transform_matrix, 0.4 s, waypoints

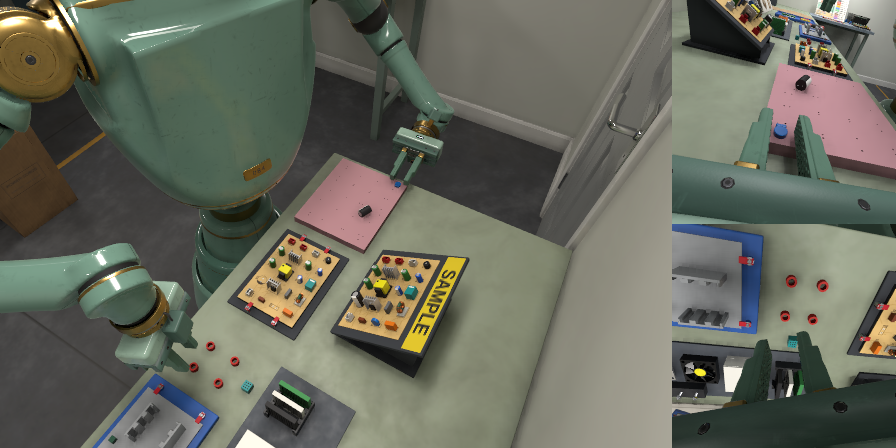R 345 -273 923, 13 12 -99, -67 74 0, 26. L 231 315 835, 37 -91 -17, -93 -37 0, 23. Base. Camera 694 -275 1585, -47 40 -79, 64 77 1
right matrix: -0.734 -0.667 0.126 0.345 -0.657 0.745 0.118 -0.273 -0.172 0.004 -0.985 0.923; gripper: 0.026
left matrix: 0.063 -0.929 0.365 0.231 -0.159 -0.371 -0.915 0.315 0.985 0.000 -0.171 0.835; gripper: 0.023
base: 0.000 0.000 0.000

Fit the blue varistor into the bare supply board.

right matrix: -0.734 -0.667 0.126 0.346 -0.657 0.745 0.118 -0.273 -0.172 0.004 -0.985 0.923
left matrix: 0.066 -0.929 0.364 0.232 -0.163 -0.370 -0.915 0.312 0.984 0.001 -0.176 0.828
